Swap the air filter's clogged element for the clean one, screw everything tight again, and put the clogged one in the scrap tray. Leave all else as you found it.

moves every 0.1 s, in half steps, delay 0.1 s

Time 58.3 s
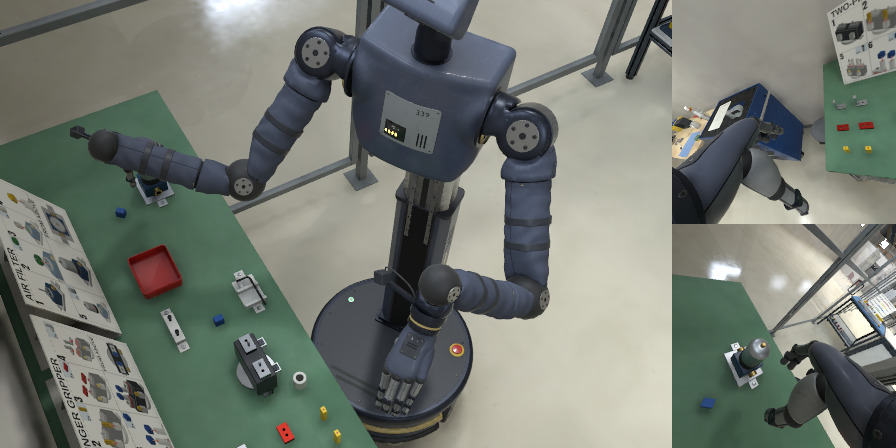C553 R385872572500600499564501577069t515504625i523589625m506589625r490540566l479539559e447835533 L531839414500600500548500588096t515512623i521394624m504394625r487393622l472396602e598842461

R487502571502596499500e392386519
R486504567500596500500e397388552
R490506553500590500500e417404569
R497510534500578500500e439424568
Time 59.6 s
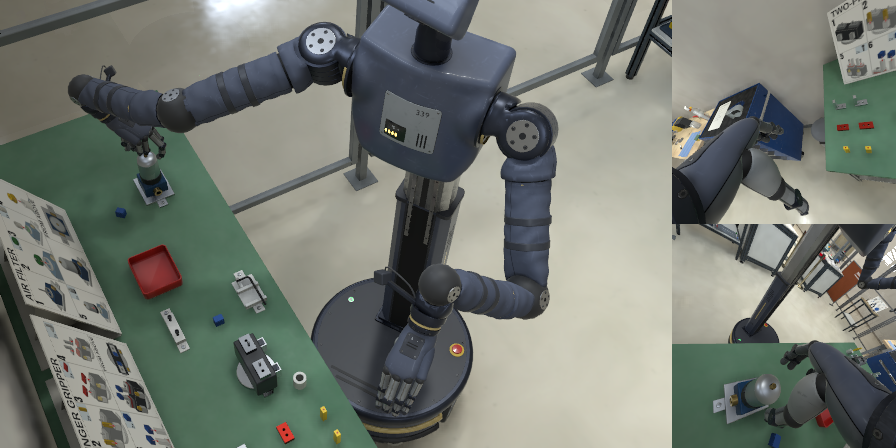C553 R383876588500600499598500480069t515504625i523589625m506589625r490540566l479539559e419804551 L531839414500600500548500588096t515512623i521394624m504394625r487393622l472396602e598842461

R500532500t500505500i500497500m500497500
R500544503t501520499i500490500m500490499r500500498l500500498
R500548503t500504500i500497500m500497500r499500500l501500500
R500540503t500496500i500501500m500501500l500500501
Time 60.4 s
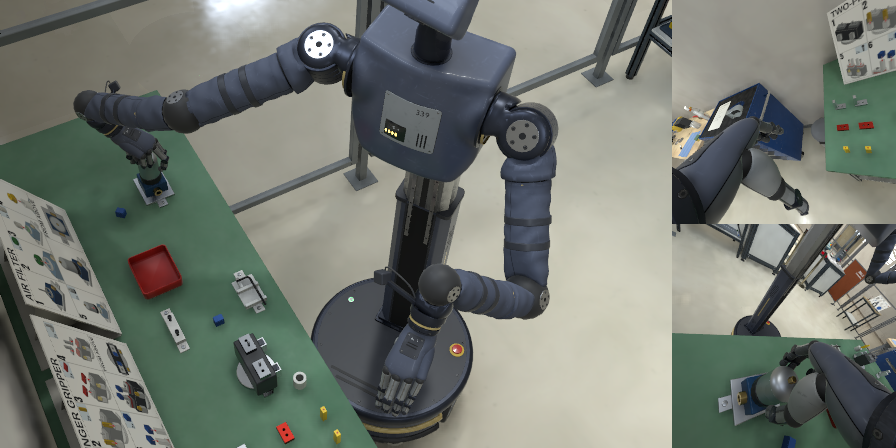C553 R383889589500600500598500480062t515508624i524585625m506585625r490540566l478539560e420811558 L531839414500600500548500588096t515512623i521394624m504394625r487393622l472396602e598842461

hold
Rt500504500i500496500m500496500
Rt500512500i500488500m500488500
R500500500500498500500i500488500m500488500
Rt500511500i500488500m500488500
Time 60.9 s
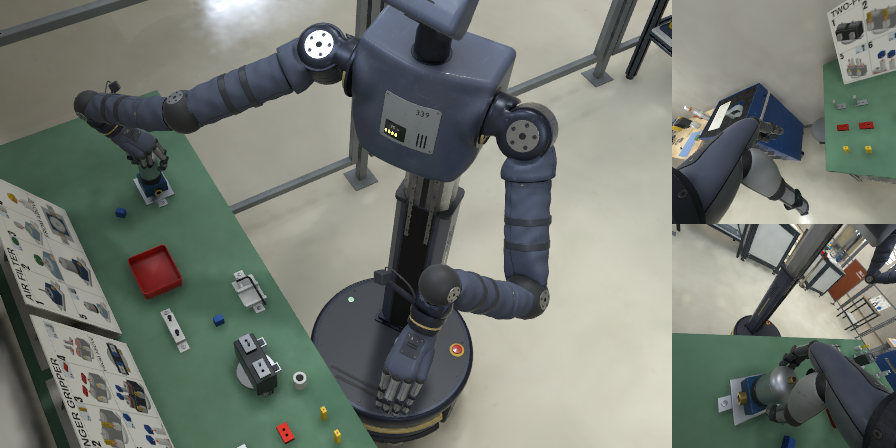C553 R383889589500600499598500480048t515515625i524578626m506577625r490540566l478539560e420811558 L531839414500600500548500588096t515512623i521394624m504394625r487393622l472396602e598842461

R500500500501498502500t500507499i500497499m500498499l501500499
R500500500501496502500t502525494i499489497m500491496r500500497l501500498
R498500501500490500500t503541486i498482495m500484493l501500497
R498500501499484498500t504544484i498479495m499482493r500500497
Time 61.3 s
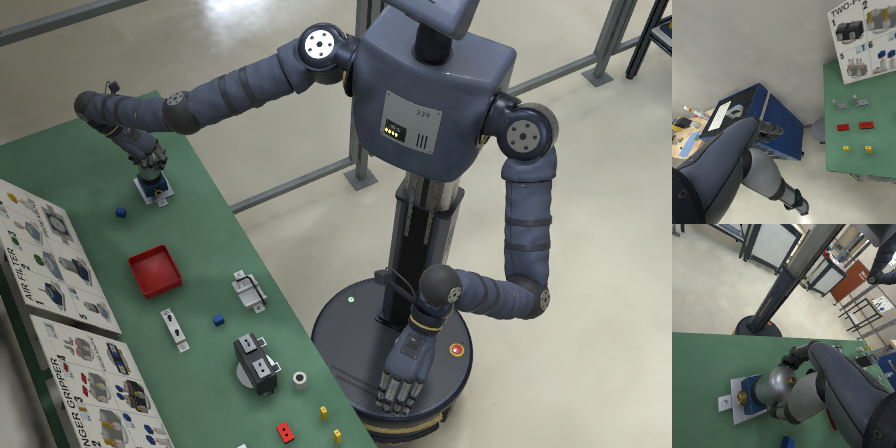C553 R383889589500600500598500482045t516516625i524576625m506575625r490540565l479539559e421811557 L531839414500600500548500588096t515512623i521394624m504394625r487393622l472396602e598842461

R500498500500474500500t503545483i497475494m499478493r500500497l501500497
R501498502501462502500t502543483i498474493r500500497
R501500502501434502500t500543483i498473493r500500497l500500498e517508443
R503500503500408500500t497543483r500500497l500500498
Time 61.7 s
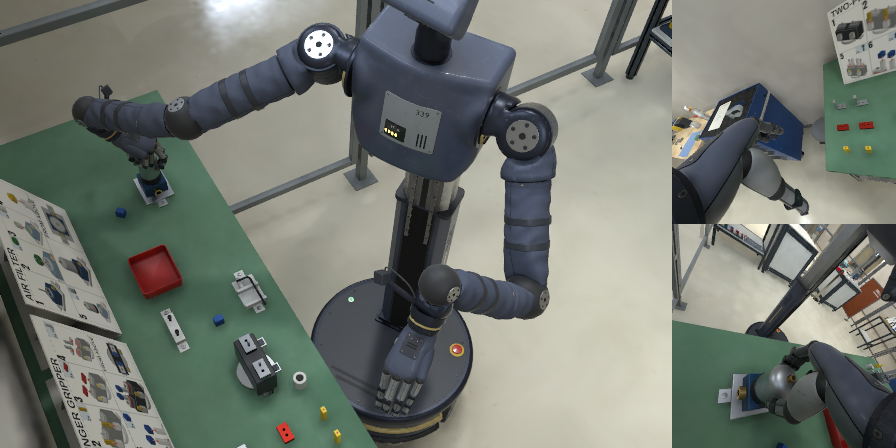C553 R382889588500600500600501507042t521518624i523577625m504574625r490540561l479539555e423813549 L531839414500600500548500588096t515512623i521394624m504394625r487393622l472396602e598842461

R500500503500396500500
R500500503501394502500t495543483r500501498l500501498e560528404 L498500501
R499500498501394502500
R499500498500394500500
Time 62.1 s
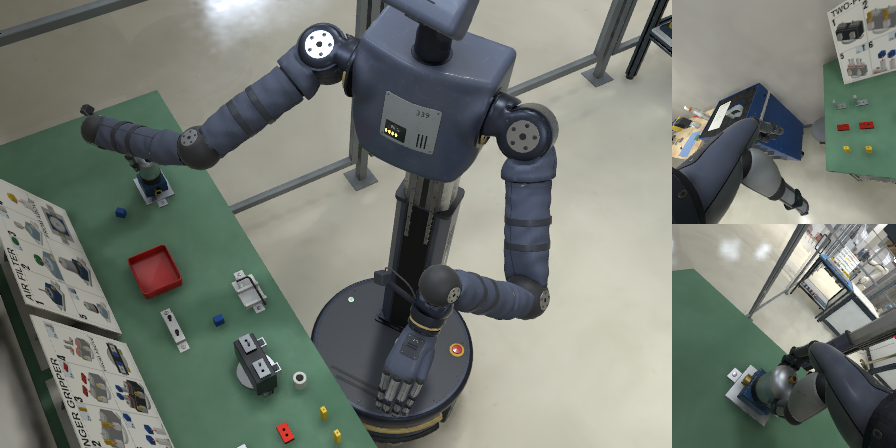C553 R383889589500600499573501568042t516518624i524576625m504574625r490540558l479540553e432817534 L531839414500600500548500588096t515512623i521394624m504394625r487393622l472396602e598842461

R500500497500394500500i497475494m502478492r499501499l500501499e571520429
R500500497501396502500 L502500499
R500500497500406503500
R500500497498418501500t505544483r500501499l500501499
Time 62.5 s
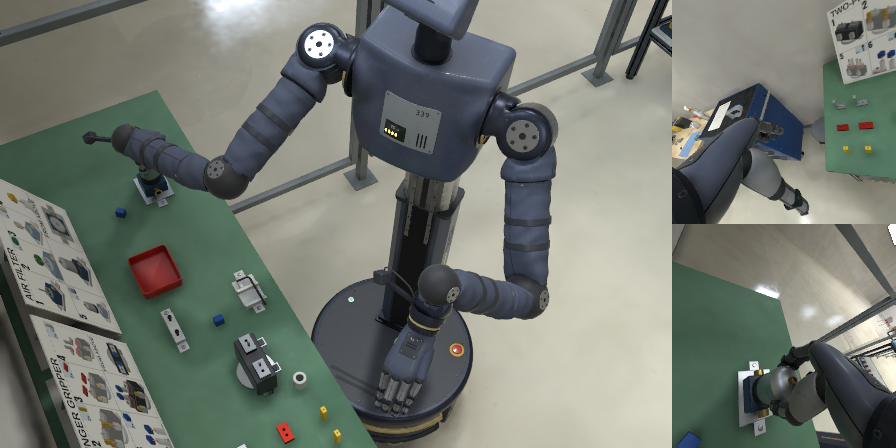C553 R383888589501600500502500600043t512518624i525576626m506575625r490541557l478541552e447821519 L530839414500600500548500588096t515512623i521394624m504394625r487393622l472396602e598842461

R500500497500422500500e534518487
R500500497498424501500
R500500497498424501500e538556520
R500500497498414501500t507544483r500501499
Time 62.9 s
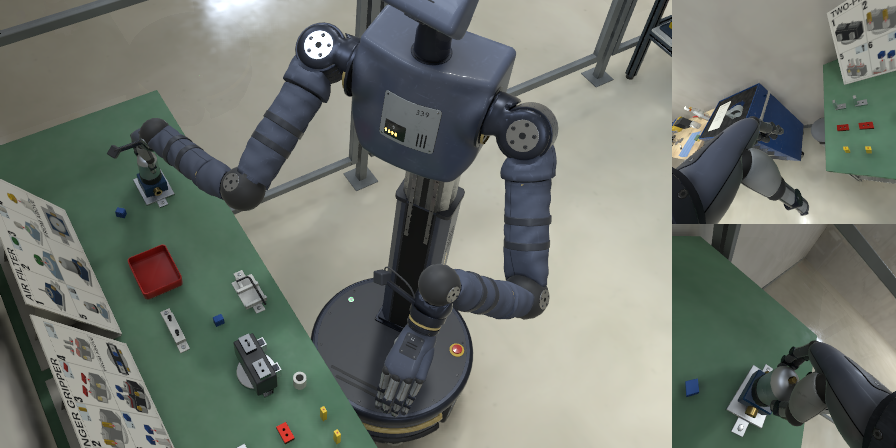C553 R383888589500600500444500583043t512518624i525576626m506576625r490542556l478542551e454826516 L530839414500600500548500588096t515512623i521394624m504394625r487393622l472396602e598842461

R500500497498402501500
R499500498498396501500
R499500498499396498500
R499500498499394498500e496554612
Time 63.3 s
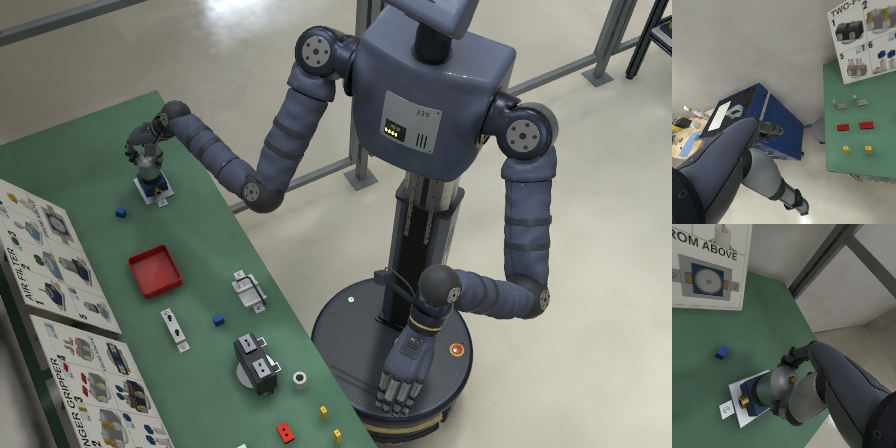C553 R383888589500600501404500527043t512518624i525575626m506575625r490543556l478542551e463844530 L531839414500600500548500588096t515512623i521394624m504394625r487393622l472396602e598842461

R499500498497394500500
R499500498497396500500t508544483i496476493
R499500498497396500500
R499500498497396500500
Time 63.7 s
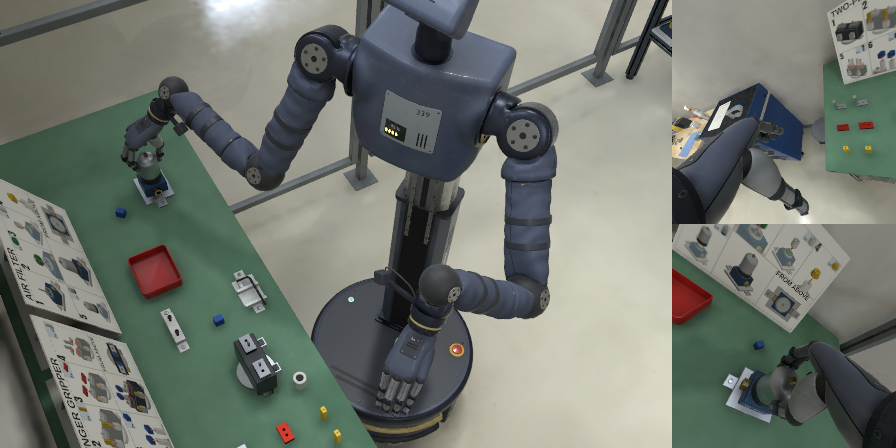C553 R383888589500600501414500449043t513517624i525575626m506575625r490543556l478542551e461854555 L531839414500600500548500588096t515512623i521394624m504394625r487393622l472396602e598842461

R500500497499396498500
R500500497500396500500
R500500497498396501500
R500498497498396501500e454452587 L502500499
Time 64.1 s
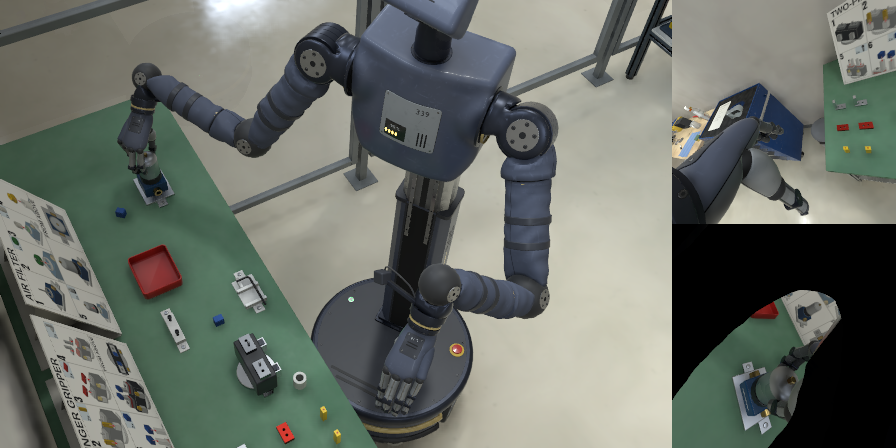C553 R382888589500600501477500403043t516517624i524575625m506574625r490543556l478542551e453850579 L530839414500600500548500588096t515512623i521394624m504394625r487393622l472396602e598842461

R500498497500396500500e456440593
R502500499500398500500e450428580
R502500499499402498500t501546482m500480492e447428546
R502500499499402498500e446434517
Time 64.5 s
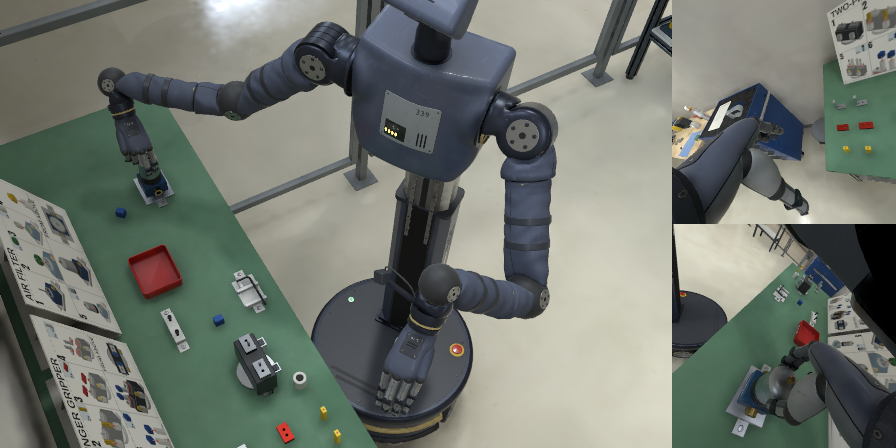C553 R382888589500600500554501416043t518516624i524575625m506574625r490543556l478542551e442837597 L531839414500600500548500588096t515512623i521394624m504394625r487393622l472396602e598842461

R500500500498402501500e454442505
R498500501498402501500e464452502 L499500498
R498500501498398501500e473458505
R500500500500416500500e481466508
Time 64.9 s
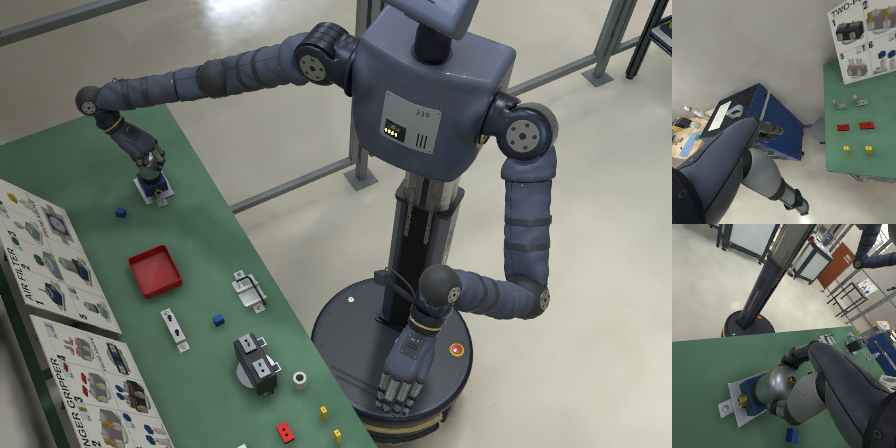C553 R383888589500600500597500476043t517517624i524575625m506574625r490543556l478542551e432824600 L531839414500600500548500588096t515512623i521394624m504394625r487393622l472396602e598842461

R499500498500458500500t502545483
hold
R499500498498498501500
hold
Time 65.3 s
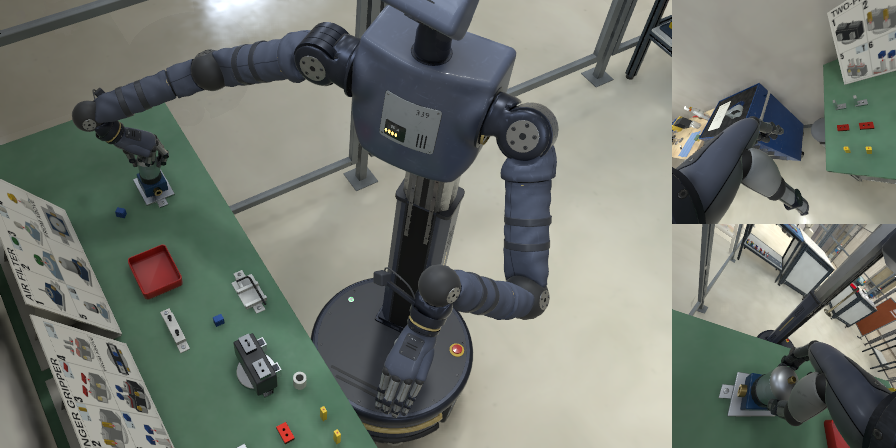C553 R383888589500600500599500514043t516517624i524575625m506575625r490543556l478542551e430820601 L530839414500600500548500588096t515512623i521394624m504394625r487393622l472396602e598842461

hold
L500500500
Rt501537489i498480495m500482494
Rt500515498i499492499m500493499
R499500498500502500500t500499500i500501500m500501500e497494503
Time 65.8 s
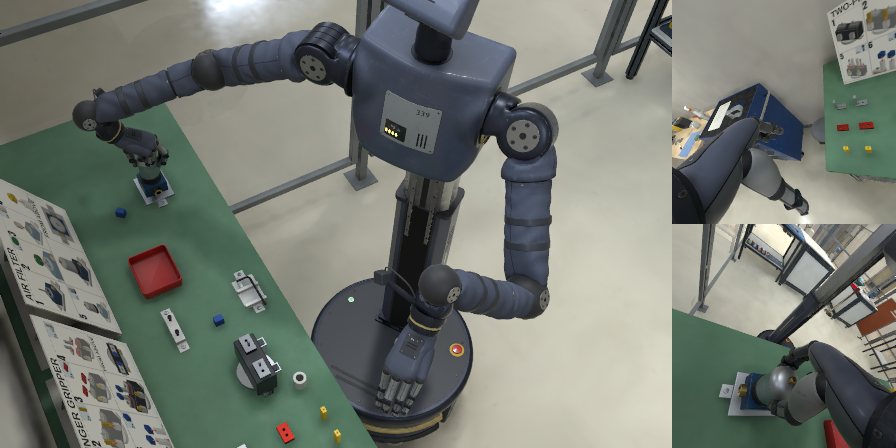C553 R383888589500600500599500514043t516517624i525575625m506575625r490543556l478542551e430820601 L530839414500600500548500588096t515512623i521394624m504394625r487393622l472396602e598842461

R499500498500504500500t500498500i499502500m500502500e495490504 L500500500
R500500500500512500500t500498500i499503500m500503500e497490505
R500500500500546500500t500497500i499503500m500503500e498482513
R500500500500584500500t500491500i500510500m500509500r500498503l500499501e504482526
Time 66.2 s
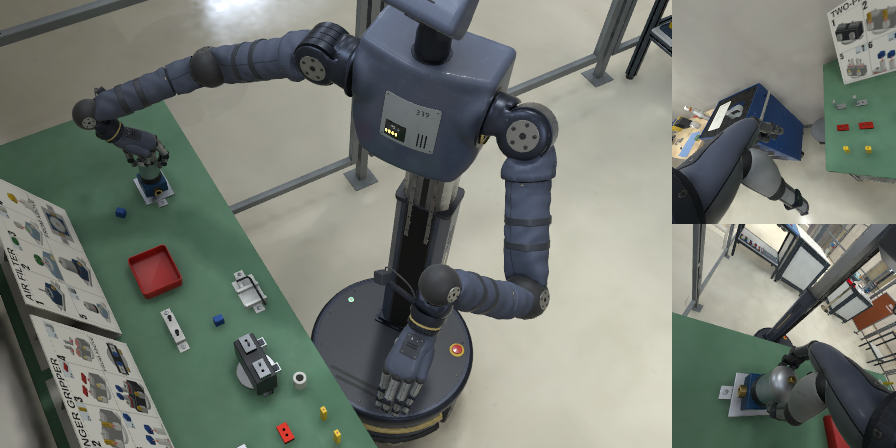C553 R383888589500600500600500497050t516513625i524579626m506579625r490543556l478542551e429817602 L530839414500600500548500588096t515512623i521394624m504394625r487393622l472396602e598842461

R501500502500602500500t500494500i500507500m500506500r500498506l501498505
R501500502500604500500t500497500i500502500r500499504l500498504
R501500502498604501500t500501500r500501505l501499506
R502500499498606501500r500500505
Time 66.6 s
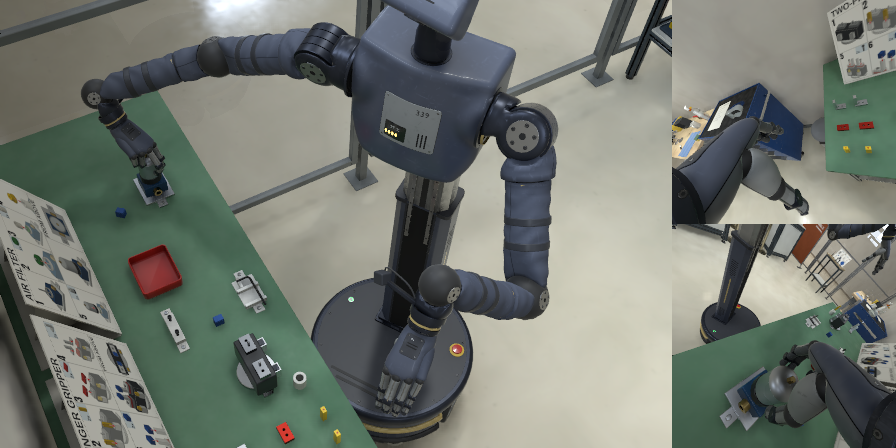C553 R382888588500600500569500428062t515508625i524585626m506585625r490541561l478540556e436819613 L530839414500600500548500588096t515512623i521394624m504394625r487393622l472396602e598842461

R501498502499606498500l501499504
R503498503500606500500l500500502
R501500502498606501500r500499501l500500501
R500500503498606501500e601542535
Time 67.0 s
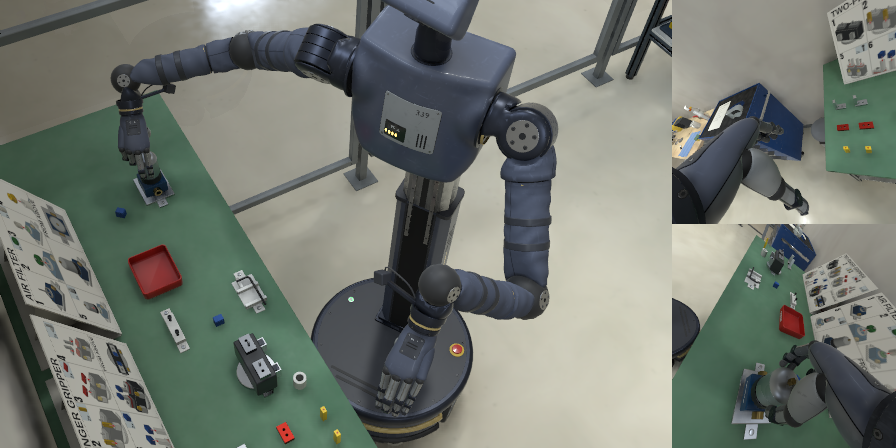C553 R383888588501600500506500400061t515509625i524584626m506585625r490541565l479539559e450824624 L530839414500600500548500588096t515512623i521394624m504394625r487393622l472396602e598842461

R500498503501604502500
R500498500501602502500
R502500499500598503500e572532504
R502500499500592503500t500501500
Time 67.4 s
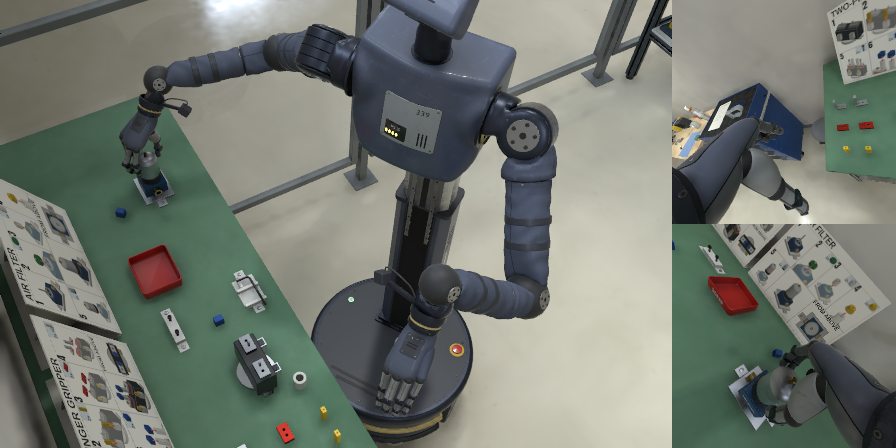C553 R383888589501600500433501425061t515509625i524584626m506585625r490540566l479539560e470831630 L531839414500600500548500588096t515512623i521394624m504394625r487393622l472396602e598842461

R500500497498594501500e551560459
R500500497500600500500
R499500498503604500500
R499500498503606500500
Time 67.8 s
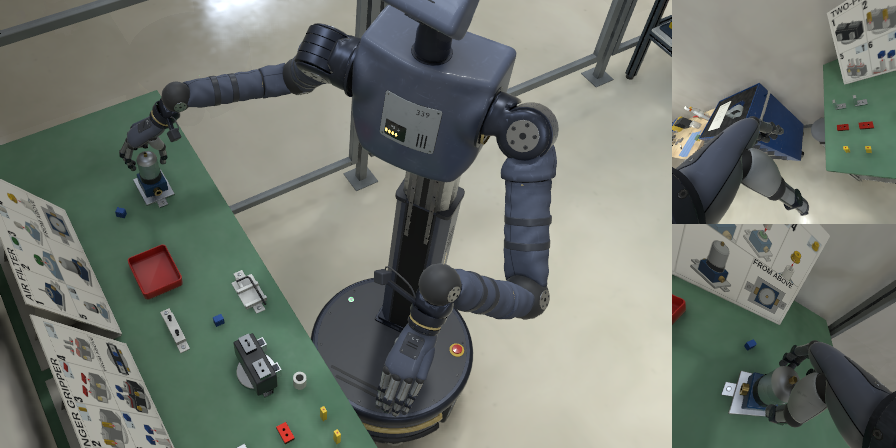C553 R383888589501600499401500489060t515509625i524584626m506585625r490540566l479539560e481844622 L531839414500600500548500588096t515512623i521394624m504394625r487393622l472396602e598842461

R500500500503606500500
R500500500503606500500
R500500500502606499500
R502500499502606499500
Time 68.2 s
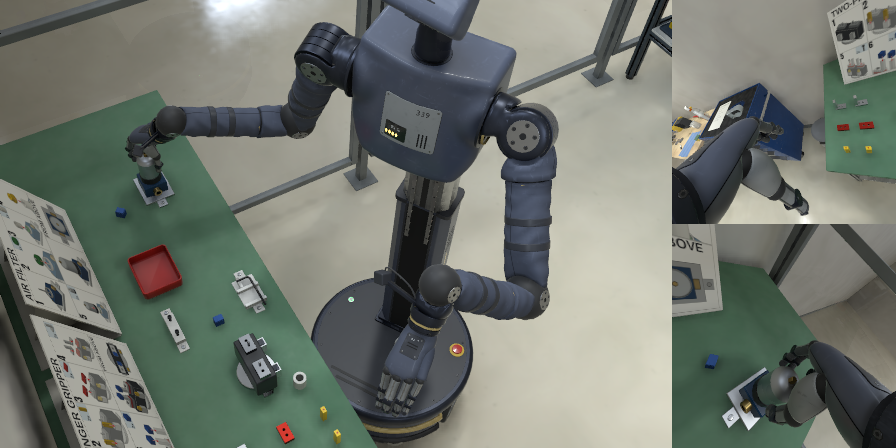C553 R383888589499600498423500564060t515509625i524584626m506585625r490540566l479539560e479857598 L531839414500600500548500588096t515512623i521394624m504394625r487393622l472396602e598842461

R500500497503606497500
R500500497503606497500e421482407
R500498500503606497500e417468400
R500496503502608499500e413452377
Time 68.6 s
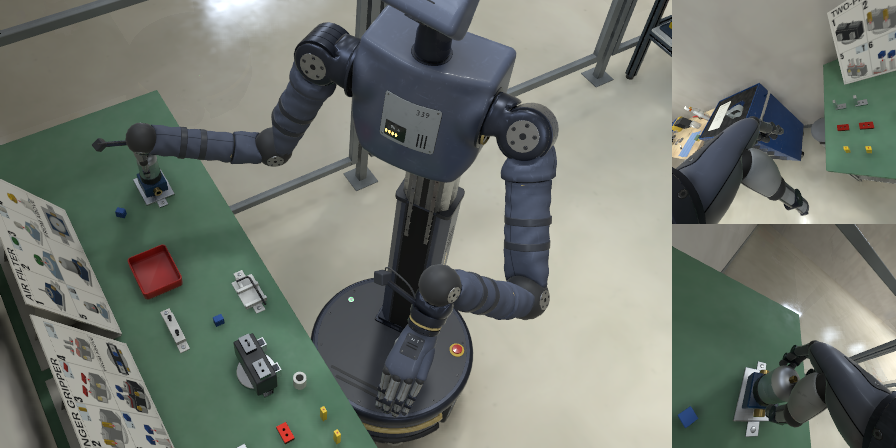C553 R382888589499600499493501600060t515509625i524584626m506585625r490540566l479539560e466857575 L531839414500600500548500588096t515512623i521394624m504394625r487393622l472396602e598842461

R502498499500606497500e406430375
R502498496500606497500e398408400
R502498496500606497500e396394437
R503500497500604497500e398388477
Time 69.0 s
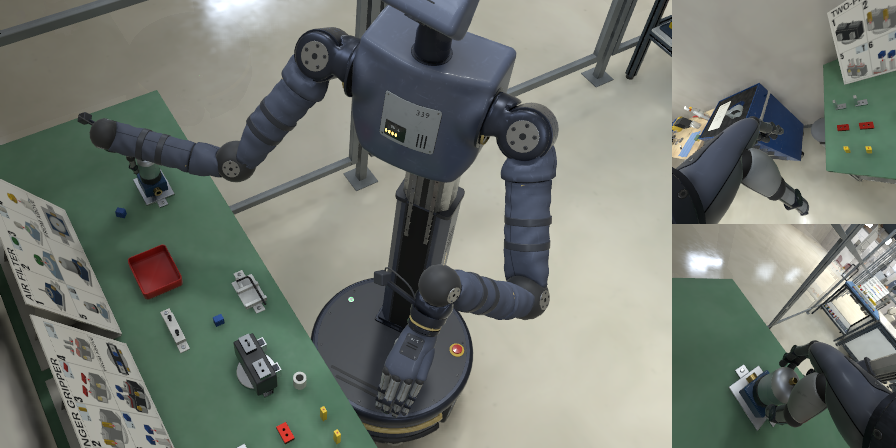C553 R382888589499600499568501573060t516509625i524584626m506585625r490540566l479539560e446843551 L530839414500600500548500588096t515512623i521394624m504394625r487393622l472396602e598842461

R502500499500604497500e408390513
R500498497500604497500e423404542
R500496497499580498500e450436543
R500496497500538500500
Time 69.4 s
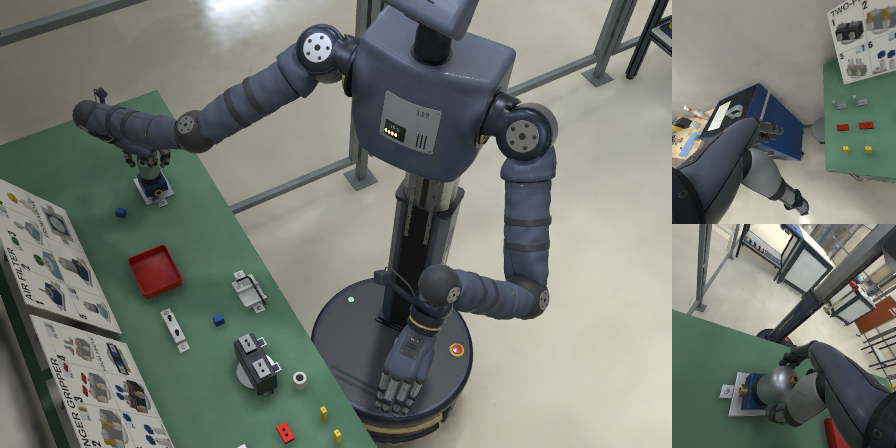C553 R382888589500600499600500500060t516509625i524584626m506585625r490540566l479539560e424818554 L530839414500600500548500588096t515512623i521394624m504394625r487393622l472396602e598842461

hold
hold
hold
Rt499508500i500493500m500492500
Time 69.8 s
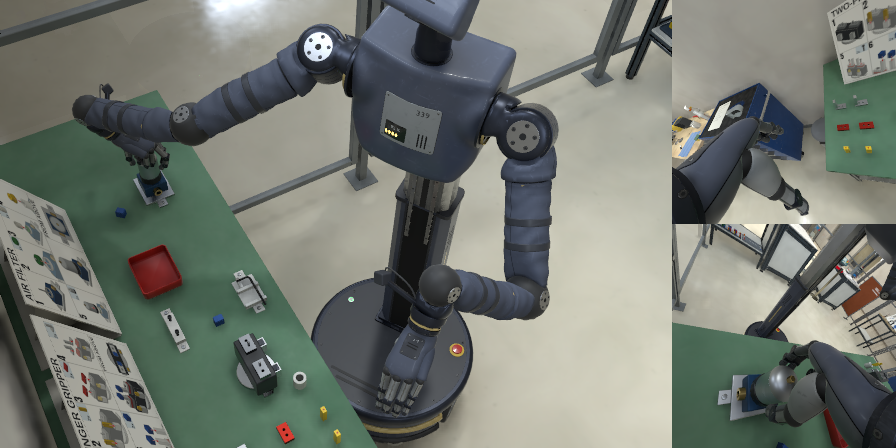C553 R383888588500600500600500495060t516509625i524584626m506585625r490540566l479539560e424817554 L531839414500600500548500588096t515512623i521394624m504394625r487393622l472396602e598842461

R500500503500498500500t499511500i500489500m500488500
Rt500511500i500489500m500488500
R501500502500496500500t501500500i500499500m500499500
R500500500500490500500t502516497i499493498m500493497r500501499l500500499
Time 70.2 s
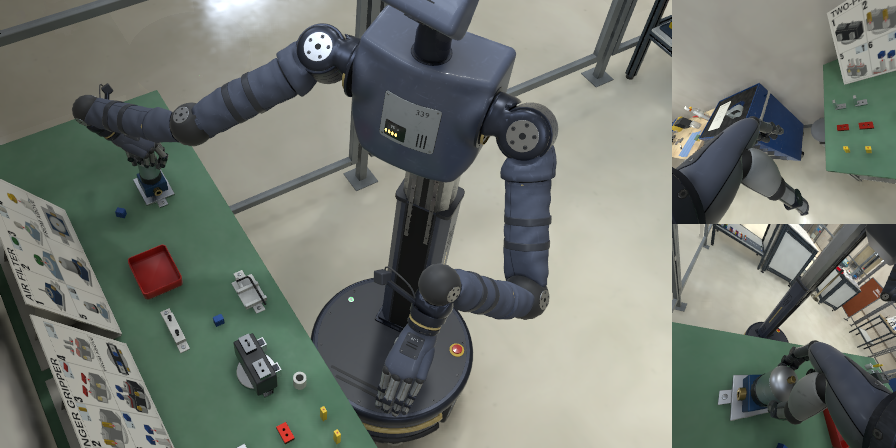C553 R383888589500600500600500497046t515515625i524577626m506576626r490540566l479539560e424817554 L531839414500600500548500588096t515512623i521394624m504394625r487393622l472396602e598842461

R500500500500478500500t503534490i498485496m500486494r500500497l500500497
R501502502500446500500t504545483i498478494m500480492l501500497
R501500502500414500500t503543485r500500497e541530431
R501498502501398502500t504544484i498475494m500477493r500500497l501501498
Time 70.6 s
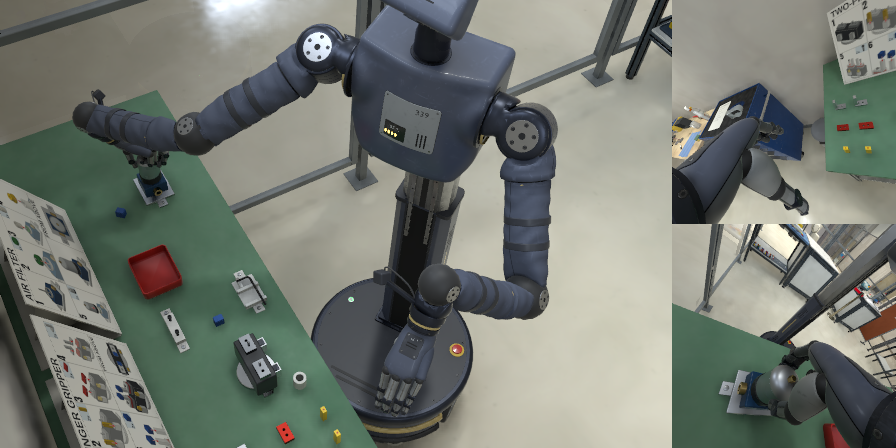C553 R382888589500600499596500527043t515518624i524577625m506576625r490540563l479539557e426820549 L530839414500600500548500588096t515512623i521394624m504394625r487393622l472396602e598842461

R501500502501394502500r500500497l500500498
R498500501503396500500t505544483r500500497l500500498
R497500500502396499500i497476494r500500497l500500498e582544443
R497502500500396500500
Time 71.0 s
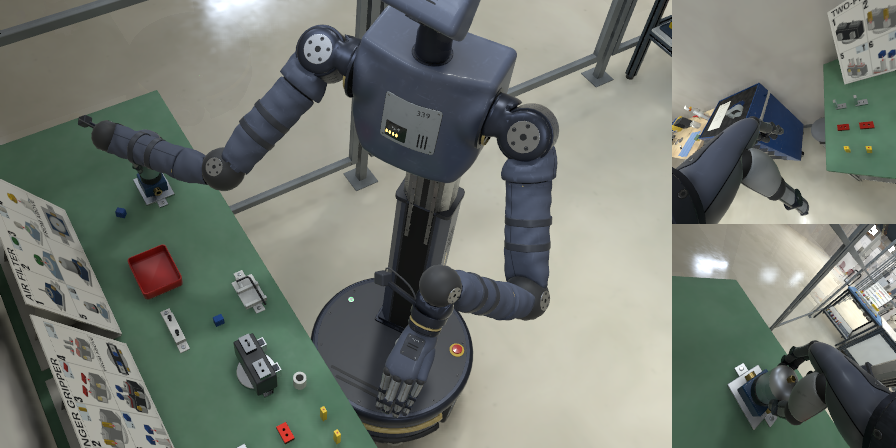C553 R383888589500600500548500588043t514518624i525576625m507576625r490540560l479540554e441830533 L531839414500600500548500588096t515512623i521394624m504394625r487393622l472396602e598842461

R497502500500396500500m499477492r500501498l500501498
R499502498501394502500
R499502498500394503500
R499502498500396500500r499501499l500501499
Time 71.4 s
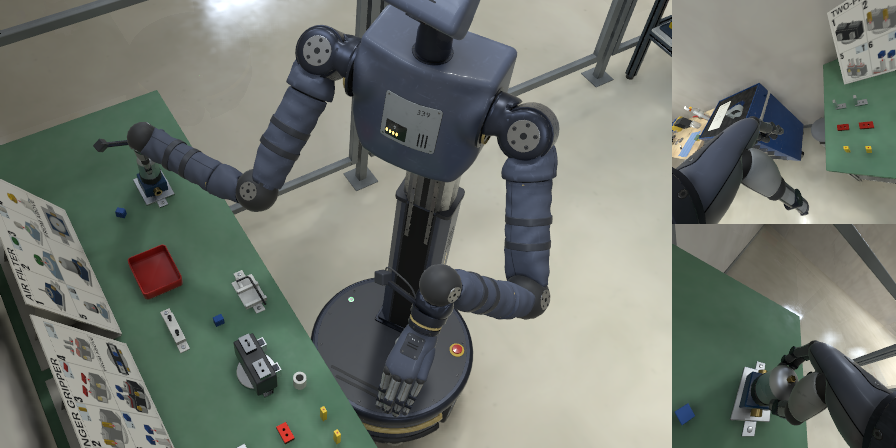C553 R383888589500600500470500596043t514518624i525576625m507576625r491541557l479541552e459839526 L531839414500600500548500588096t515512623i521394624m504394625r487393622l472396602e598842461

R497502497500396500500e553558549
R497502497500396500500
R497502497498396501500t506544483r500502499
R499502496497396500500
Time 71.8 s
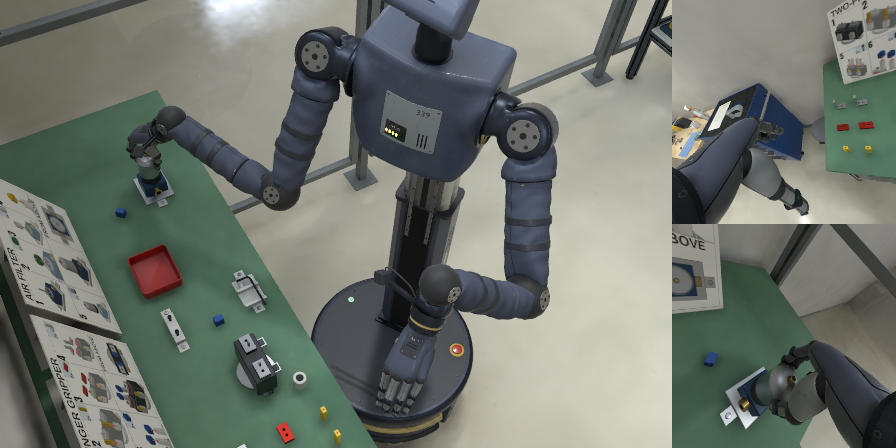C553 R383888589500600501411500546043t514518624i525576625m507576625r490542557l478542551e471851536 L531839414500600500548500588096t515512623i521394624m504394625r487393622l472396602e598842461

R499502496497394500500
R499502496497394500500
R500502494497396500500e480506618
R500502494497396500500
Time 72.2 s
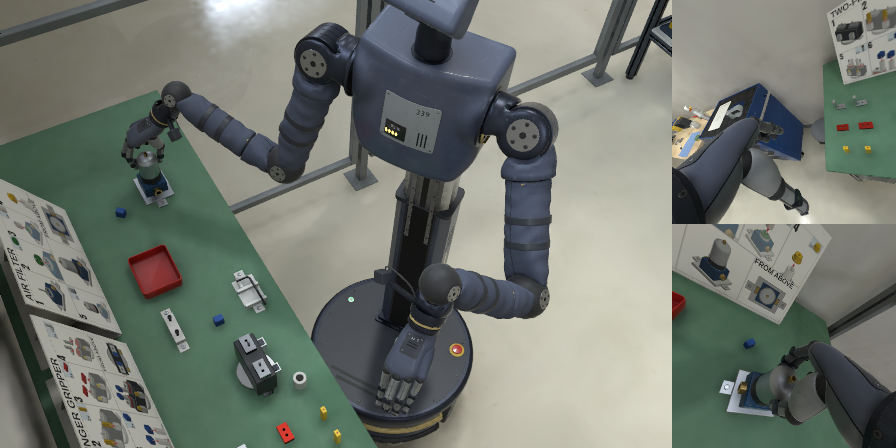C553 R383888589500600501405500469043t514518624i525576625m507576625r490543556l478542551e473860563 L531839414500600500548500588096t515512623i521394624m504394625r487393622l472396602e598842461

R500502494497396500500e456478599
R502502496497396500500t508544483
R502502496499396498500
R502500496499396498500
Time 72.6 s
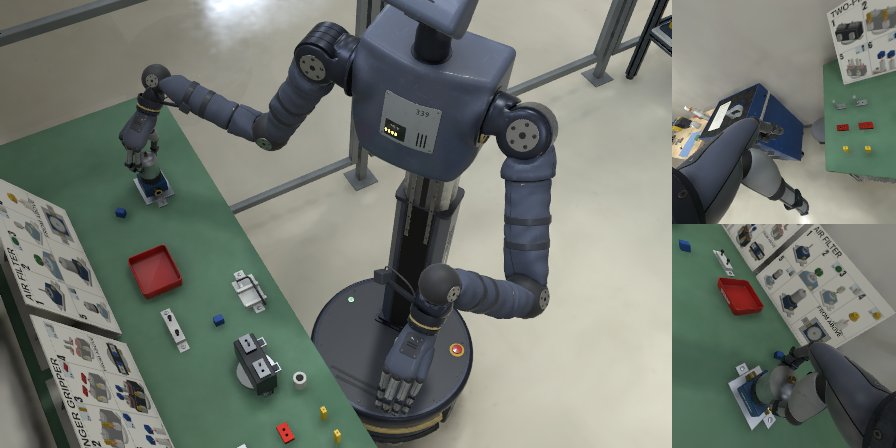C553 R382888589499600500456500410043t514517624i525576625m507575625r490543556l478542551e464855585 L530839414500600500548500588096t515512623i521394624m504394625r487393622l472396602e598842461

R503500495499396498500e434434577
R503500495499396498500e434418586
R505500496499396498500e428406570
R504500499499398498500e425406535
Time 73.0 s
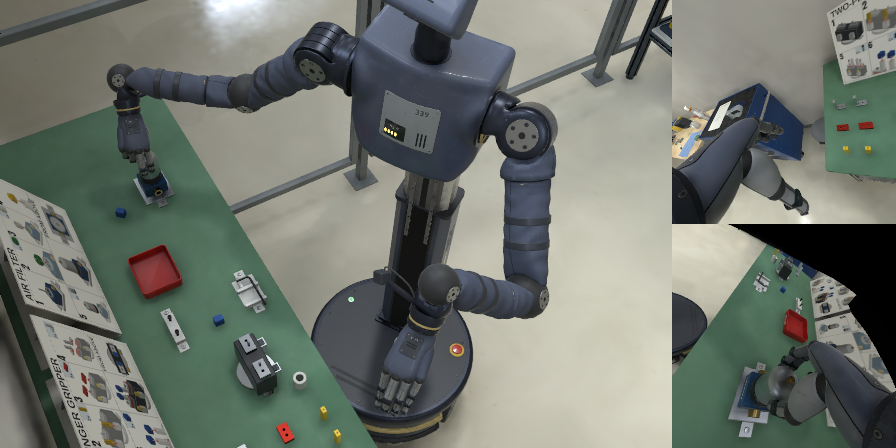C553 R382888589499600500534500406043t516516625i524575625m507574625r490543556l478542551e450841603 L530839414500600500548500588096t515512623i521394624m504394625r487393622l472396602e598842461

R506502500500402500500i497478494m499480492
R504502502500400500500
R503500503502398499500 L502500499
R500500503502398499500e465464475
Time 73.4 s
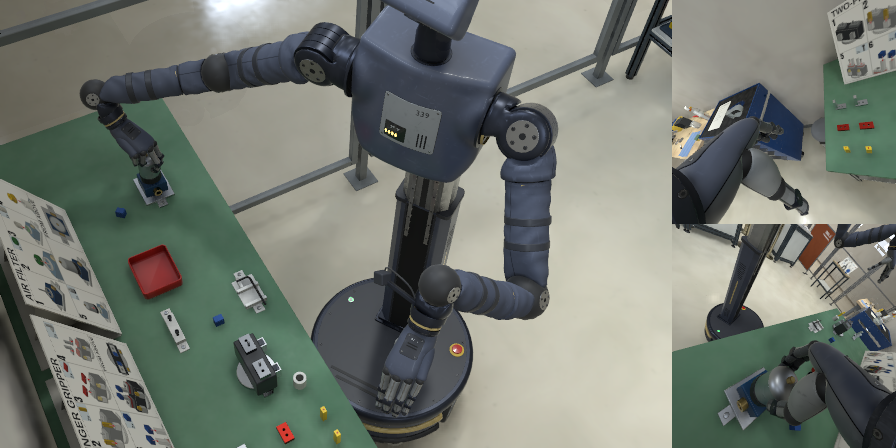C553 R383888588499600499590500457043t517516625i524575625m506573625r490543556l478542551e435825604 L531839414500600500548500588096t515512623i521394624m504394625r487393622l472396602e598842461

R500500503500402500500e472456498
R500500506500436500500t503546482m500481493
R498500504500476500500
hold
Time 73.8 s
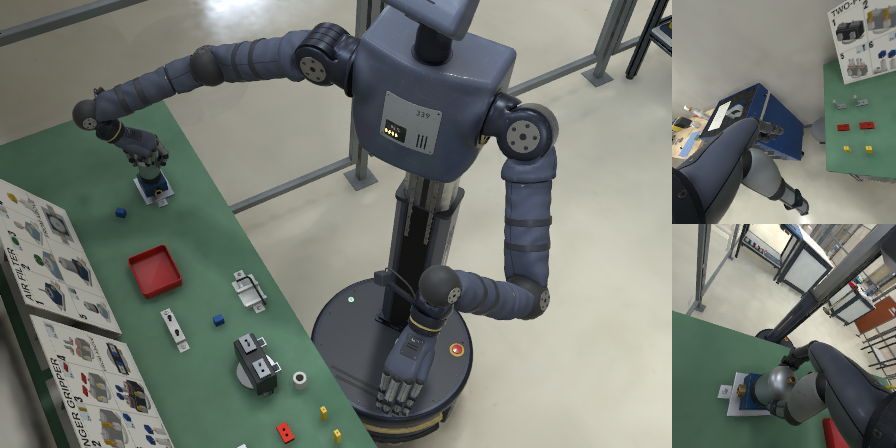C553 R383888588500600500599500514043t517516624i524575625m506574625r490543556l478542551e429818602 L531839414500600500548500588096t515512623i521394624m504394625r487393622l472396602e598842461

hold
R501500502500500500500
hold
hold
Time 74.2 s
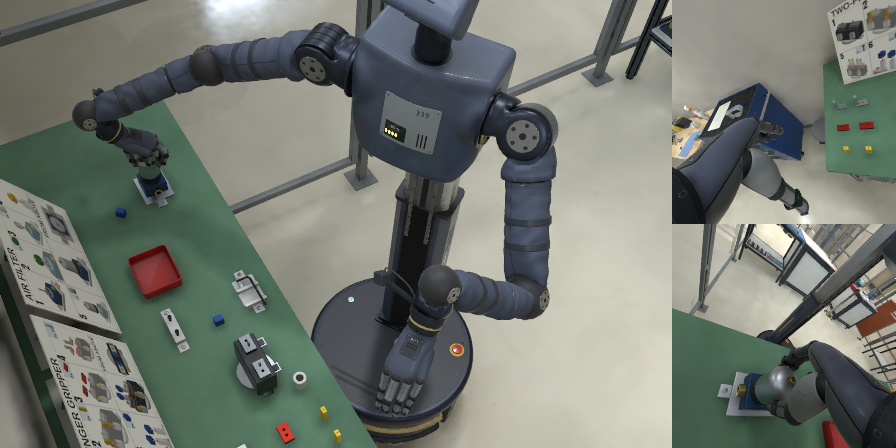C553 R383888589500600499599500515043t516516624i524575625m506574625r490543556l478542551e429818602 L530839414500600500548500588096t515512623i521394624m504394625r487393622l472396602e598842461

Rt503545483
Rt502541487i498480495m500482494
R500500503t501520497i499491499m500492498
R500500503501504502500t501500500i500501500m500501500
R498502501501506502500t501499500i500502500m500502500e497492503
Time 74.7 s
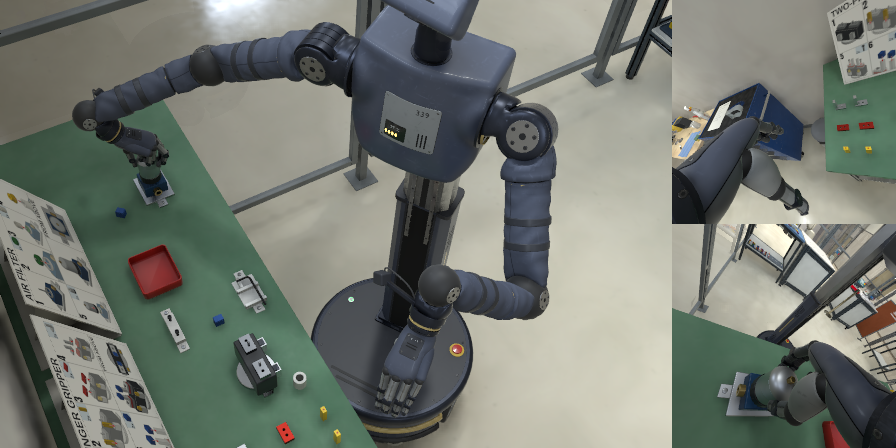C553 R383888589501600499599500515044t515515625i524575625m506574625r490543556l478542551e429818603 L530839414500600500548500588096t515512623i521394624m504394625r487393622l472396602e598842461

R498502501500510500500t501498500i500503500m500503500e496488501
R498500501500540500500t501498500i500504500m500504500e497486505
R497498500501580502500t501493499i500509500m500509500r500499502l500499502
R499498498498600501500i500506500m500507500r500498506l500499503
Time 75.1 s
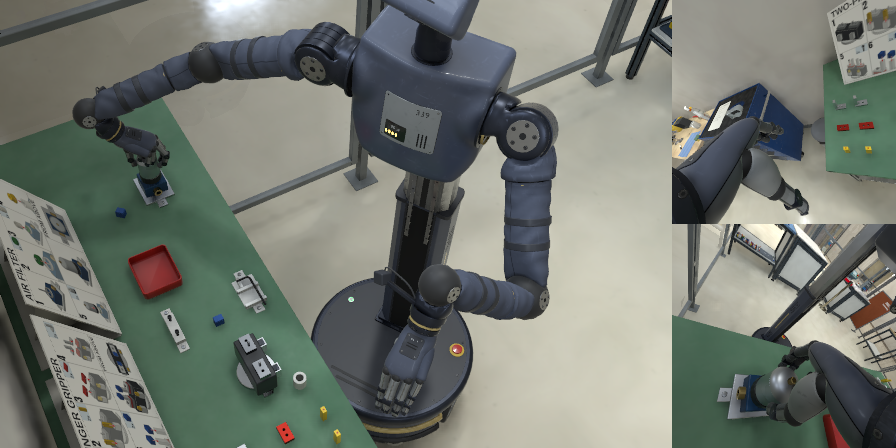C553 R383888589500600500600500492052t516512625i524579625m506579625r490543556l478542551e429816604 L530839414500600500548500588096t515512623i521394624m504394625r487393622l472396602e598842461

R500500500498604501500t499497500m500504500r500499504l501497504
R500500500500604500500t499501500r500497504l501499505
R502500499500606500500r500498504
R500498500498606501500t500502500l500500503
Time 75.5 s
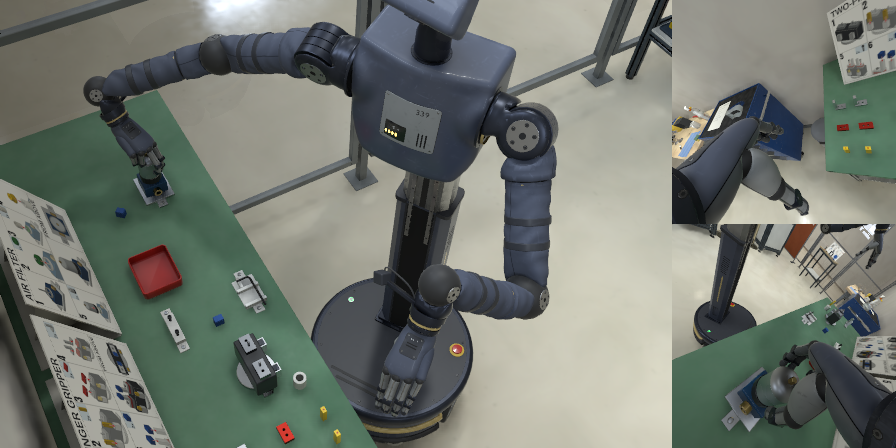C553 R383888589500600500572500430062t515507624i524584625m506584625r490541561l479539556e436818613 L530839414500600500548500588096t515512623i521394624m504394625r487393622l472396602e598842461

R498498501498606501500
R498498501501606502500r500501502l500500501
R498498501501606502500
R500498500500604503500
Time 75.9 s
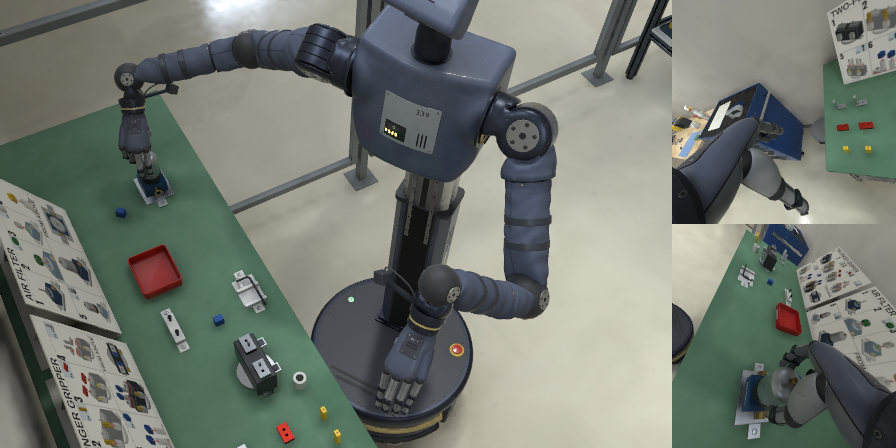C553 R383888589501600500499500400060t515509624i524584625m506584625r490539565l478539559e455826626 L530839414500600500548500588096t515512623i521394624m504394625r487393622l472396602e598842461

R500498500500600503500e588534517
R499498498500598503500e579548493
R499498496500598503500
R499498496500598503500e554562456
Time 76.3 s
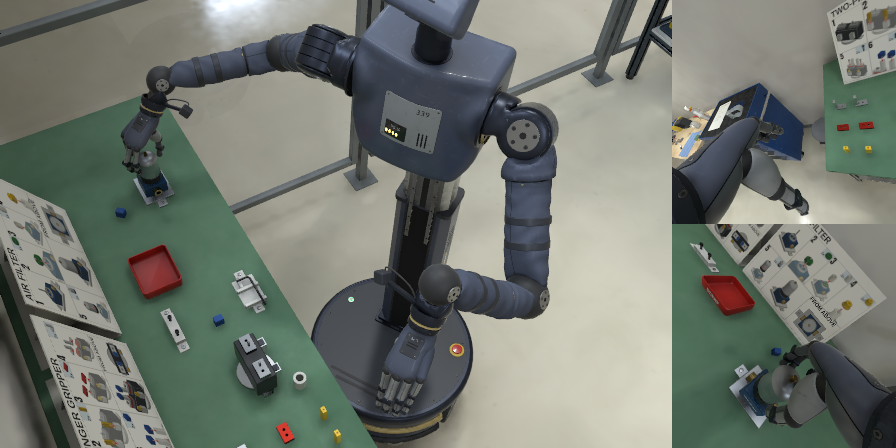C553 R383888589501600500423501436060t515509624i524584625m506584625r490540566l478539559e477836629 L531839414500600500548500588096t515512623i521394624m504394625r487393622l472396602e598842461

R497498497501600502500
R496498498501604502500
R499500498501606502500
R499500498503606500500
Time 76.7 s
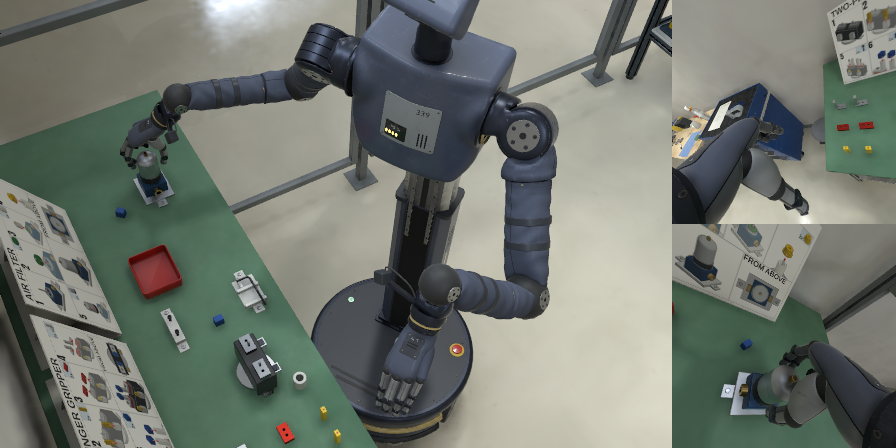C553 R383888589500600499400500498060t515509624i524584625m506584625r490540566l478539559e482848616 L531839414500600500548500588096t515512623i521394624m504394625r487393622l472396602e598842461

R497498497503606500500
R497498497502606499500
R499498498503606497500
R499498498503606497500e430496400
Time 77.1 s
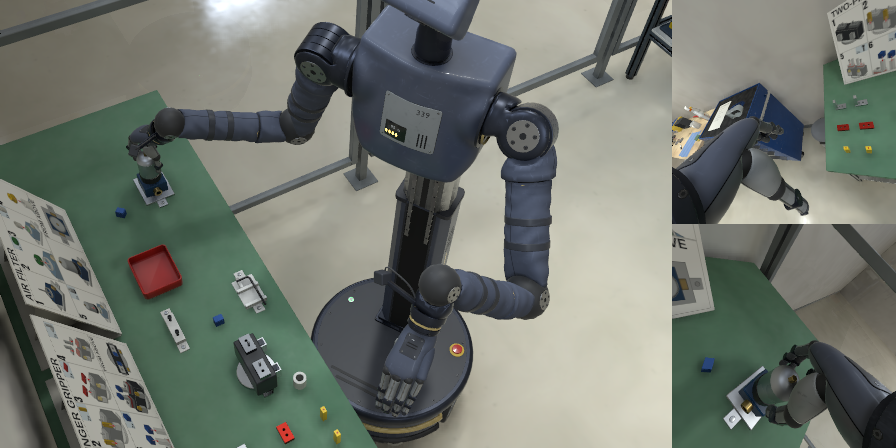C553 R383888589500600498429501571060t515509624i524584625m506584625r490540566l478539559e478859591 L531839414500600500548500588096t515512623i521394624m504394625r487393622l472396602e598842461

R499496498502606499500
R498496501502606499500e418472399
R498496501503606497500e414454379
R499496498503606497500e406430375
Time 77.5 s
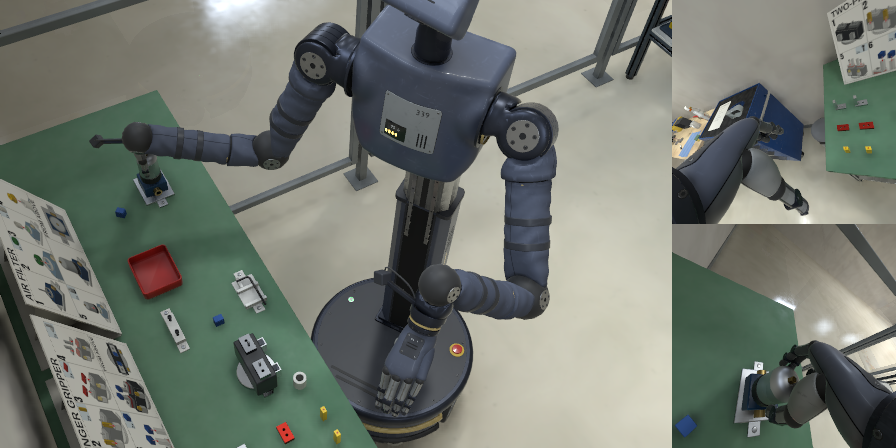C553 R383888589499600498502502600060t515509624i524584625m506584625r490540566l478539559e462856569 L530839414500600500548500588096t515512623i521394624m504394625r487393622l472396602e598842461

R500498494502604499500e399408397
R502498496500604497500e396394434
R500496497500606497500e397386475
R499496498500604497500e405388513
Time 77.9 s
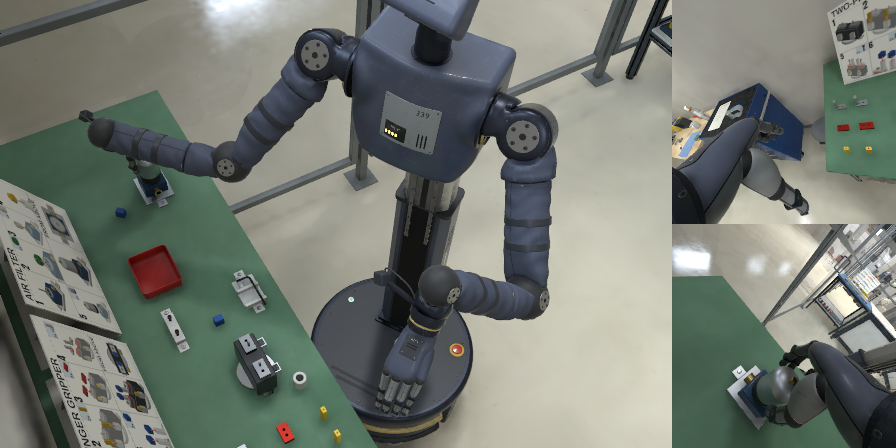C553 R383888589499600499574501568060t515509624i524584625m506584625r490540566l478539559e441838547 L530839413500600500548500588096t515512623i521394624m504394625r487393622l472396602e598842461

R500498500500604500500e420402539 L500498503
R500498497500584500500e446430544
R500496497500542497500
hold
